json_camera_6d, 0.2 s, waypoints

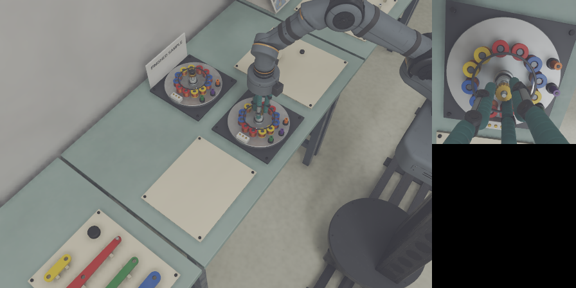R 152 -116 1388, 3 54 84, 97 -23 12, 26. Base. Camera 2035, -2 -55 -84
{"arm": {"position": [0.152, -0.116, 1.388], "rotation": [-0.259, -0.807, 0.531, 0.966, -0.233, 0.116], "gripper": 0.026}, "base": [0.000, 0.000, 0.000]}

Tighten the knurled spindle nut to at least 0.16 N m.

{"arm": {"position": [0.152, -0.116, 1.388], "rotation": [0.040, -0.838, 0.544, 0.999, 0.017, -0.047], "gripper": 0.016}, "base": [0.000, 0.000, 0.000]}
